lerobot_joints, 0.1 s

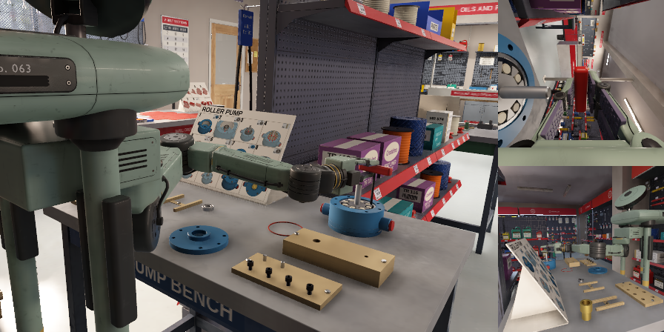R joints -39 98 89 126 -6 -75 -4, 818 -213 161, 98 -21 0, 0 0 100, 21. Torso joints 595. Base. Camera -161 -561 399, 78 58 -24, 61 -79 3
{"j1.pos": -38.9, "j2.pos": 97.5, "j3.pos": 89.1, "j4.pos": 126.4, "j5.pos": -5.5, "j6.pos": -75.0, "j7.pos": -4.1, "grip.pos": 18, "t1.pos": 595.0, "forward.pos": 0.0, "left.pos": 0.0, "turn_left.pos": 0.0}

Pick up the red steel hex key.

{"j1.pos": -39.0, "j2.pos": 98.0, "j3.pos": 88.2, "j4.pos": 126.3, "j5.pos": -6.5, "j6.pos": -74.8, "j7.pos": -3.6, "grip.pos": 0, "t1.pos": 595.0, "forward.pos": 0.1, "left.pos": 0.0, "turn_left.pos": 0.0}
